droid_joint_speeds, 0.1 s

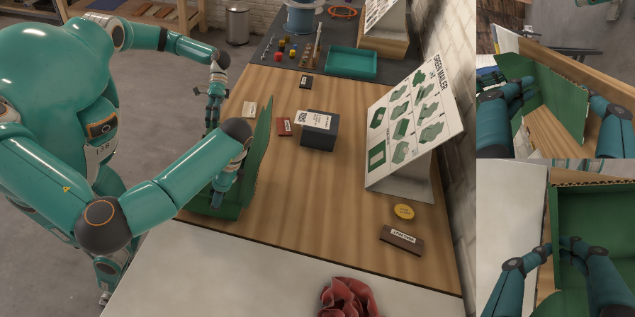R joints 91 46 -62 91 92 -100 -31, 476 -110 75, -21 -2 -98, -9 100 0, 3, tips 0 -10 145, 12 10 146, -12 10 145. L joints 18 66 -5 116 109 -65 -63, 383 218 47, 7 -78 -62, -6 61 -79, 65, tips 0 42 145, 12 -40 147, -12 -40 146. Torso joints 431. Base. Camera 631 -620 742, -14 71 -70, 98 20 1

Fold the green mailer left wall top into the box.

[-0.11, 0.16, 0.02, 0.43, -0.23, 0.21, 0.21, 1.00, 0.000, 0.000, 0.000, 0.000, 0.000, 0.000, 0.000, 0.000, 0.000, 0.00, 0.00, 0.00, 0.00, 0.00, 0.00, 0.00, 0.48, 0.000, 0.000, 0.000, 0.000, 0.000, 0.000, 0.000, 0.000, 0.000, 0.000, 0.000, 0.000, 0.00]
